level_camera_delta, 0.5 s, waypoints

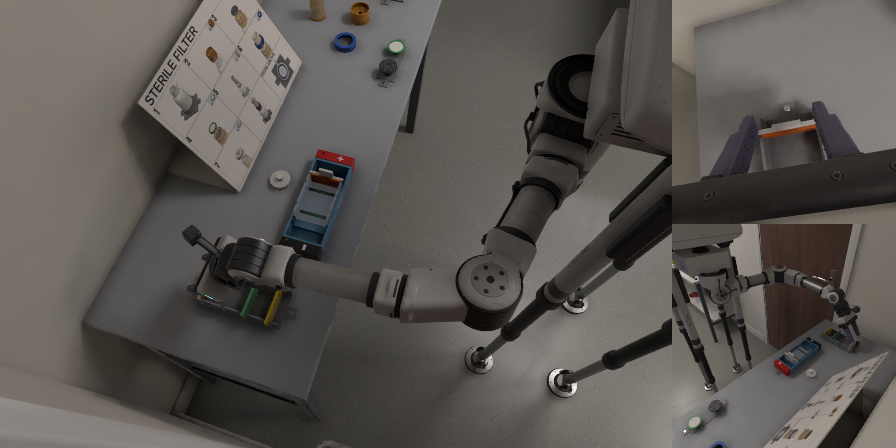R -300 892 344, -61 77 20, 31 0 95, 57. Base. Camera 1778, -4 89 45, 100 4 0

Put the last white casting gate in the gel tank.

R496526501500500501500 B500500500
